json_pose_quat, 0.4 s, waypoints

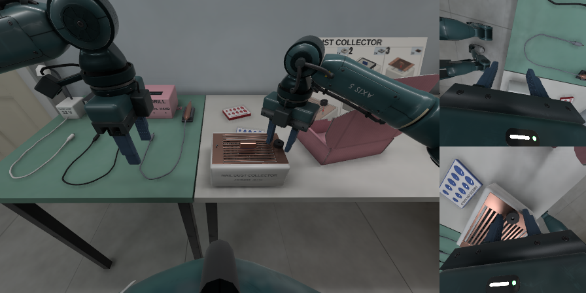R 466 -156 94, 0 0 -100, -64 -77 0, 41. L 378 161 161, 0 0 -100, 100 1 0, 60. Base. Head 0 42. Camera 113 0 399, 74 0 -67, 0 -100 0
{"right": {"position": [0.466, -0.156, 0.094], "rotation": [0.000, 0.941, -0.337, -0.001], "gripper": 0.041}, "left": {"position": [0.378, 0.161, 0.161], "rotation": [0.001, 0.704, 0.710, 0.001], "gripper": 0.060}, "base": [0.000, 0.000, 0.000], "head": [0.000, 0.734]}

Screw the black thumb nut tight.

{"right": {"rotation": [0.001, 0.998, 0.060, -0.001]}, "left": {"rotation": [0.000, 0.705, 0.710, 0.000]}, "head": [0.001, 0.734]}
